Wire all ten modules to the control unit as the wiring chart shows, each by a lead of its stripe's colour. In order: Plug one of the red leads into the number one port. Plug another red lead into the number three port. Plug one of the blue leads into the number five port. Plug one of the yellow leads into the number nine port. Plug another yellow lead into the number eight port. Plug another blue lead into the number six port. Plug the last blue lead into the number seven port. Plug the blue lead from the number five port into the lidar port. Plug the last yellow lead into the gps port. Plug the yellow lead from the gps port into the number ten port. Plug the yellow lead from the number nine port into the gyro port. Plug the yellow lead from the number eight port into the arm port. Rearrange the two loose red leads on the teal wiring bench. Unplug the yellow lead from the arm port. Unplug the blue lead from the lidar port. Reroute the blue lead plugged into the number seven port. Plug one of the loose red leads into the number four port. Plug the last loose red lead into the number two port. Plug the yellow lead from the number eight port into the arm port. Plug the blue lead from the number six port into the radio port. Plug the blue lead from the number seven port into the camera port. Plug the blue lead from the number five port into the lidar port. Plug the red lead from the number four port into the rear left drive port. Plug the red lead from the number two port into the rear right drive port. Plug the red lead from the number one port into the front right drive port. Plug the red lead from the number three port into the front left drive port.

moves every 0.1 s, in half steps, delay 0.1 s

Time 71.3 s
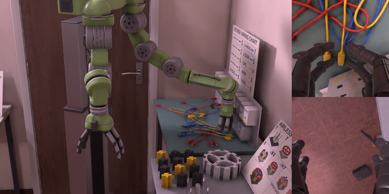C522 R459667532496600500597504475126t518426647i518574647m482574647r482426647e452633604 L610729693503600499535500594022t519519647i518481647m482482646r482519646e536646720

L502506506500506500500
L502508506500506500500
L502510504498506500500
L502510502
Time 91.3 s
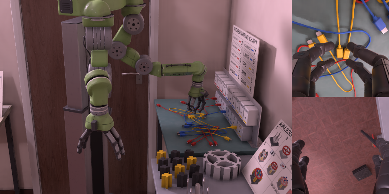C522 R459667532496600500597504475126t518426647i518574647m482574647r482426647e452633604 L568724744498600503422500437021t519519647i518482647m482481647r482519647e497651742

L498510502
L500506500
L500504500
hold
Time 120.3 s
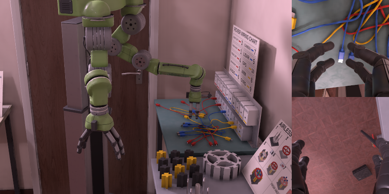C522 R459667532496600500597504475126t518426647i518574647m482574647r482426647e452633604 L565723719496600501498501400023t518520647i518481647m482481647r482519647e494643739

L498514504
L498512504
L500508502
L500504502
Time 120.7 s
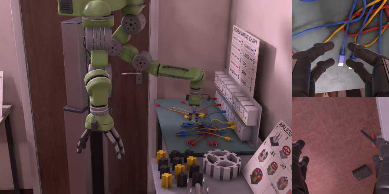C522 R459667532496600500597504475126t518426647i518574647m482574647r482426647e452633604 L565727719497600501498501400023t518520647i518481647m482481647r482519647e495644739

L498504502
L498502502
hold
hold
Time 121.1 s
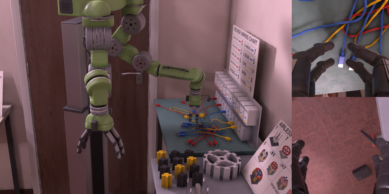C522 R459667532496600500597504475126t518426647i518574647m482574647r482426647e452633604 L565727719497600501498501400023t518520647i518481647m482481647r482519647e495644739

hold
L498500502
L498502502
Re500498500 L498506500500504500500e498514500
L496508500500506500500
L494510500500506500500
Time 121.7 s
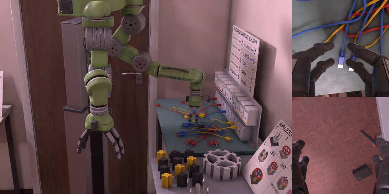C522 R459667532496600500597504475126t518426647i518574647m482574647r482426647e452633604 L565729719497600501496501400023t518520647i518481647m482481647r482519647e494646739

L494512500500508500500
L494514500500508500500
L494514500500508500500
L496514500
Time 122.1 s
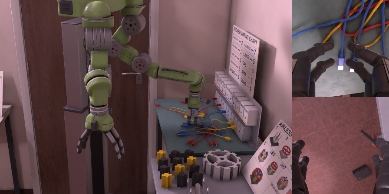C522 R459667532496600500597504475126t518426647i518574647m482574647r482426647e452632604 L564731719497600501490501400023t518520647i518481647m482481647r482519647e494647739

L498514500
L498512502498502500500
L498512502
L498508502
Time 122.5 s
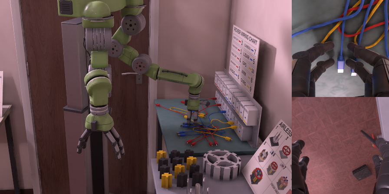C522 R459667532496600500597504475126t518426647i518574647m482574647r482426647e452632604 L563734718496600501489500401023t518520647i518481647m482481647r482519647e494648739

L498506502
L498506502
Li500499500r500501500
Lt501500500
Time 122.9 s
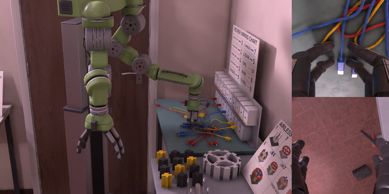C522 R459667532496600500597504475126t518426647i518574647m482574647r482426647e452632604 L563734718497600501489500401023t518520647i518481647m482481647r482519647e494649739

Lm500499500
hold
Lr500501500
L498506502t500498500i500502500m500502500r500498500
Lt500495500i500504500m500505500r500496500
L496508500
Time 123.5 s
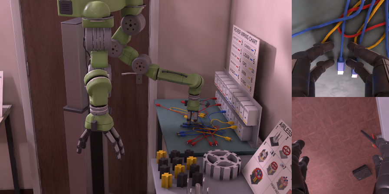C522 R459667532496600500597504475126t518426647i518574647m482574647r482426647e452632604 L564734718497600501489500401022t519519646i518481646m482481646r482519646e494649739

L496508500t500495500i500504500m500505500r500495500
Lt500496500i500504500m500504500r500496500
Lt500499500i500501500m500501500r500499500
Lt500489495i500515493m500517493r500484493
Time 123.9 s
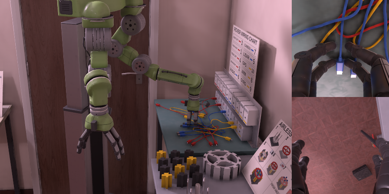C522 R459667532496600500597504475126t518426647i518574647m482574647r482426647e452632604 L563734718497600500488500401012t519514647i518486646m482485647r482515647e494649739

L496502504t500479489i500529484m500532483r500469483
L496492502t500476485i500534478m500538476r500463476
L498476502t500481490i500527484m500534480r500465480
L498466502r500466481
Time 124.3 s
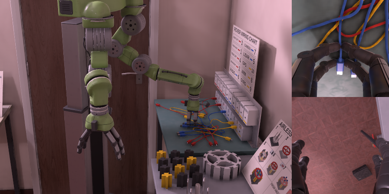C522 R460667532496600500597504475126t518426647i518574647m482574647r482426647e452632604 L563734718496600501489500401000t519507643i518494642m482488645r482513645e494648739

L498470502i500523486
L498480502t500484491i500523486m500533481r500467481
L498490502t500485492i500522487m500532482r500468482
L500496502t500486493i500521489m500530484r500470484
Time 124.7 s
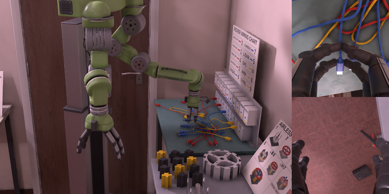C522 R459667532496600500597504475126t518426647i518574647m482574647r482426647e452632604 L563728718497600501489500401000t519506643i518495642m482488645r482513646e493646740

Lt500487493i500519489m500529485r500471485
Lt500488494i500519490m500528486r500472486
Lt500489494i500517491m500526487r500474487
Lt500490495i500515492m500524488r500475488
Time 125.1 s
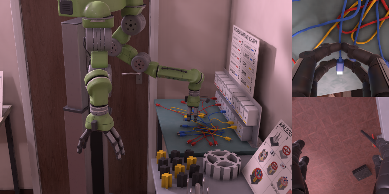C522 R459667532496600500597504475126t518426647i518574647m482574647r482426647e452632604 L563728718497600501489500401000t519507644i518495643m482487646r482513646e493646739

Li500514493m500524489r500476489
Lt500491496i500513494m500522490r500478490
Lt500492497i500512495m500521491r500479491
Lt500493497i500511495m500520492r500480492
Lt500494497i500509495m500518492r500481492
Lt500495498i500507497m500516494r500484494
Lt500497499i500504498m500513495r500487495
Lt500499500i500502500m500511497r500489497
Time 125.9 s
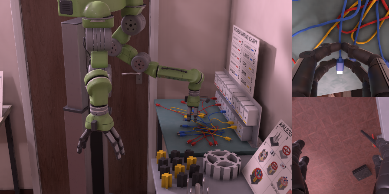C522 R459667532496600500597504475126t518426647i518574647m482574647r482426647e452632604 L563728718497600501489500401000t519507645i518494644m482487647r482513646e493646739

Lt499500500i500499500m500509497r500491497
Li500499501m500508498r500493498
Lt500499500i500498501m500507498
Lt500501500i500498501m500506498r500494498
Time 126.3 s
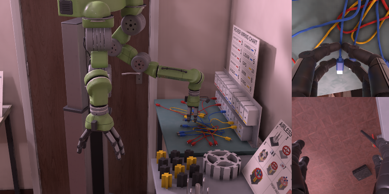C522 R459667532496600500597504475126t518426647i518574647m482574647r482426647e452632604 L563728718497600501489500401000t518508645i518493645m482486647r482514647e493646739

Li500498501m500506498r500495499
hold
Lt500503501i500497501m500502499r500498499
Li500497501m500503499r500497499
